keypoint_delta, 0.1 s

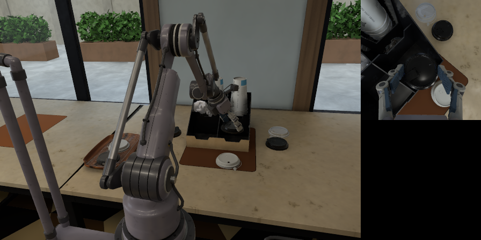R 190 485 983, 46 86 23, 45 -1 -89, 79. Camera 593, -2 42 91, 100 5 0

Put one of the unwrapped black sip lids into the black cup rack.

R515514521502500496497500506
